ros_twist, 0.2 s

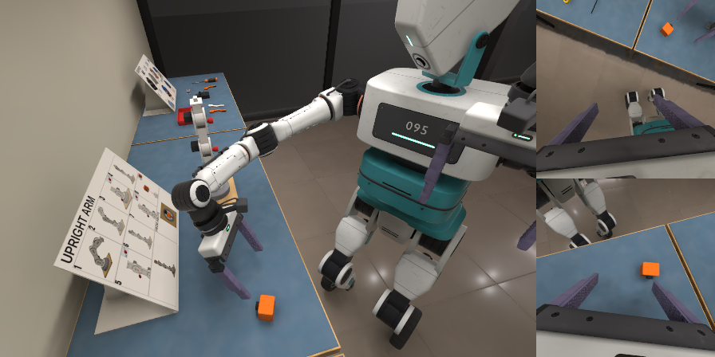R 554 -151 70, -24 34 -91, 82 58 0, 124. L 342 171 341, 0 0 -100, 0 -100 0, 128. Base. Camera 770 164 654, -53 -58 -62, -72 69 -3

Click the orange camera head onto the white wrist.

right_twist: {linear: {x: 0.008, y: 0.010, z: 0.002}, angular: {x: 0.00, y: 0.00, z: 0.00}}
right_gripper: {position: 0.124}
left_twist: {linear: {x: 0.000, y: 0.000, z: 0.000}, angular: {x: 0.00, y: 0.00, z: 0.00}}
left_gripper: {position: 0.128}
cmd_vel: {linear: {x: 0.000, y: 0.000}, angular: {z: 0.00}}
